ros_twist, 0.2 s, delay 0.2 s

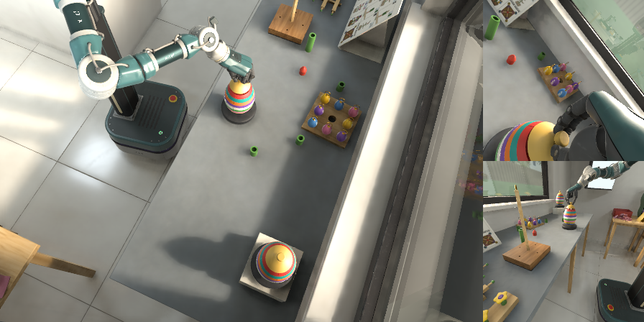R 565 -180 1006, 9 -7 -99, 98 19 7, 12, tips 14 29 124, 23 56 125, 7 57 126, -10 43 56, -22 42 50. Base. Camera 699 -900 2061, -5 37 -93, 97 23 4

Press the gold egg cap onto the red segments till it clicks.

twist: {linear: {x: 0.000, y: 0.000, z: -0.012}, angular: {x: 0.00, y: 0.00, z: 0.00}}
gripper: {position: 0.000}
thumb: {thumb_x: 0.000, thumb_y: 0.000, thumb_z: 0.000}
index: {index_x: 0.000, index_y: 0.000, index_z: 0.000}
middle: {middle_x: 0.000, middle_y: 0.000, middle_z: 0.000}
ring: {ring_x: 0.000, ring_y: 0.000, ring_z: 0.000}
little: {little_x: 0.000, little_y: 0.000, little_z: 0.000}
cmd_vel: {linear: {x: 0.000, y: 0.000}, angular: {z: 0.00}}
